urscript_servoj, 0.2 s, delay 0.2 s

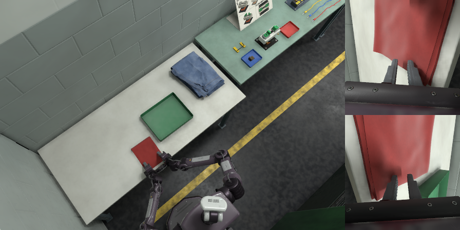R joints 42 29 -87 80 8 -46 -11, 602 -72 26, 76 8 -64, 64 2 77, 19. L joints 26 22 -65 79 17 -45 -37, 601 60 28, 77 -6 -64, -64 0 -77, 19. Torso joints 817. Base. Camera 145 190 2206, 28 -23 -93, -62 -78 1
servoj([0.7406, 0.5117, -1.5106, 1.4013, 0.1467, -0.7952, -0.1873]) # right
rq_move(210) # right
servoj([0.4488, 0.3826, -1.1279, 1.3786, 0.3040, -0.7793, -0.6517]) # left
rq_move(210) # left
set_torso([0.817])
set_base([0.000, 0.000, 0.0000])

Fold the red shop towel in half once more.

servoj([0.7265, 0.5340, -1.5342, 1.4494, 0.1825, -0.8200, -0.1999]) # right
rq_move(209) # right
servoj([0.4235, 0.4076, -1.1535, 1.4311, 0.3444, -0.8024, -0.6645]) # left
rq_move(209) # left
set_base([0.000, 0.000, -0.0003])
